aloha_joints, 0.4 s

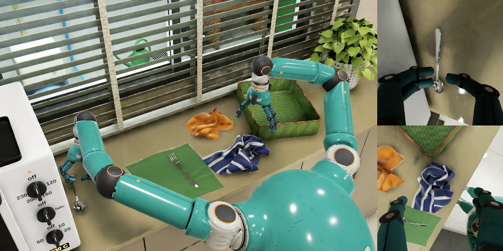R joints 136 71 -69 109 -59 105 49, 421 -154 171, -1 0 -100, -91 -42 1, 126, tips 0 -75 146, 12 74 147, -12 74 147. L joints 125 75 -95 60 90 -101 91, 589 503 52, -12 34 -93, -14 -94 -32, 20, tips 0 18 129, 12 -18 130, -12 -19 130. Torso joints 362. Base. Camera -439 632 1055, 68 -39 -62, -51 -86 -1
[2.183, 1.318, -1.666, 1.044, 1.563, -1.755, 1.595, 0.16, 0.000, 0.018, 0.129, 0.012, -0.018, 0.130, -0.012, -0.019, 0.130, 2.379, 1.245, -1.197, 1.906, -1.034, 1.836, 0.861, 1.00, 0.000, -0.075, 0.146, 0.012, 0.074, 0.147, -0.012, 0.074, 0.147, 0.362, 0.000, 0.000, 0.000]

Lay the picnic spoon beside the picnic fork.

[2.120, 1.349, -1.671, 1.099, 1.531, -1.689, 1.639, 0.15, 0.000, 0.019, 0.130, 0.012, -0.018, 0.131, -0.012, -0.018, 0.131, 2.379, 1.245, -1.197, 1.906, -1.034, 1.836, 0.861, 1.00, 0.000, -0.075, 0.146, 0.012, 0.074, 0.147, -0.012, 0.074, 0.147, 0.362, 0.000, 0.000, 0.000]
